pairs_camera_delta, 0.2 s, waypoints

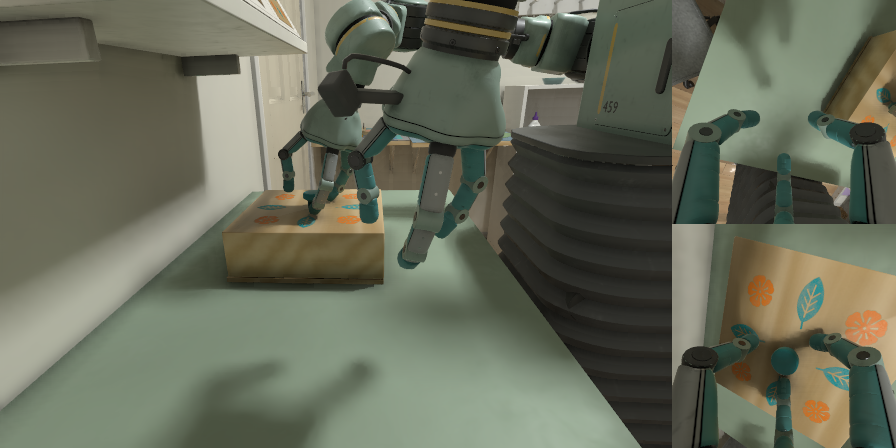R -39 -49 597, -30 85 44, 90 40 -16, 66, tips 0 -41 147, 36 20 147, -35 20 147. L 66 3 336, -15 84 51, -80 -41 44, 63, tips 0 39 147, 34 -20 147, -35 -20 147. Base. Camera 261, -3 -94 -35

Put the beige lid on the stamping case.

R: position x=+0 y=-3 z=-1 rotation rx=+0.1 ry=+0.0 rz=+0.0 grip=-1 thumb thumb_x=+0 thumb_y=+0 thumb_z=+0 index index_x=+0 index_y=+0 index_z=+0 middle middle_x=+1 middle_y=+0 middle_z=+1 | L: position x=+0 y=+0 z=+0 grip=-1 thumb thumb_x=+0 thumb_y=+0 thumb_z=+0 index index_x=+0 index_y=+0 index_z=+0 middle middle_x=+0 middle_y=+0 middle_z=+0 | base forward=+0 left=+0 turn_left=+0.0
